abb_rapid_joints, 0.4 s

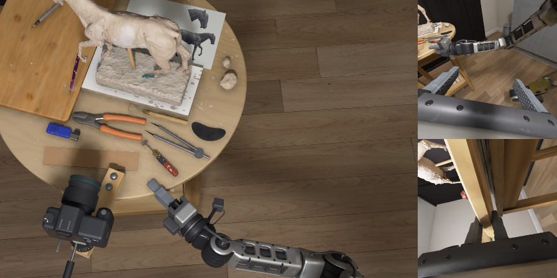R joints 35 24 -36 91 -31 -43 -25, 667 -197 840, 100 -8 0, 0 0 -100, 20. L joints 34 45 -11 135 -77 75 -38, 327 80 939, 10 -90 -43, -95 4 -32, 110. Torso joints 235. Camera 299 119 2293, 22 -31 -92, -76 -64 4
T_ROB_R: MoveAbsJ [35.4,23.9,-36.4,91.5,-31.2,-42.7,-25.3], vmax, fine, tool0;
T_ROB_R: g_MoveTo 19.7;
T_ROB_L: MoveAbsJ [34.4,44.8,-11.2,134.6,-76.6,75.2,-37.5], vmax, fine, tool0;
T_ROB_L: g_MoveTo 110.0;
Set_torso [234.5];

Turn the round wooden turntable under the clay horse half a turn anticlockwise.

T_ROB_R: MoveAbsJ [27.1,42.3,-30.6,99.5,-20.9,-31.0,-22.3], vmax, fine, tool0;
T_ROB_R: g_MoveTo 0.4;
T_ROB_L: MoveAbsJ [34.3,44.8,-11.3,134.6,-76.8,75.1,-37.5], vmax, fine, tool0;
Set_torso [235.5];
